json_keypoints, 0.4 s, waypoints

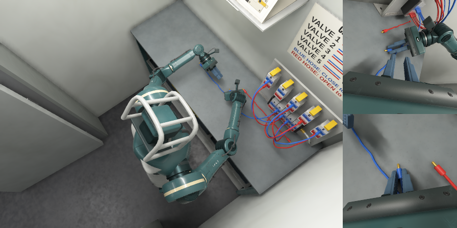R 517 243 16, 13 56 -82, 97 -22 1, 12. L 477 333 101, 32 -86 -41, -61 -51 60, 21. Base. Camera 104 -274 1393, 1 36 -93, 93 -34 -12
{"right": {"points": [501.2, 175.0, 113.5, 501.6, 246.2, 15.5, 533.1, 238.9, 15.7]}, "left": {"points": [438.8, 436.1, 149.7, 464.6, 322.7, 113.5, 489.9, 344.0, 88.6]}, "base": [0.0, 0.0, 0.000]}

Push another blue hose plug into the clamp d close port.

{"right": {"points": [502.9, 173.1, 113.5, 509.5, 242.2, 15.1, 529.2, 237.6, 15.3]}, "left": {"points": [442.7, 433.3, 150.2, 467.2, 320.1, 112.6, 493.0, 341.4, 88.2]}}
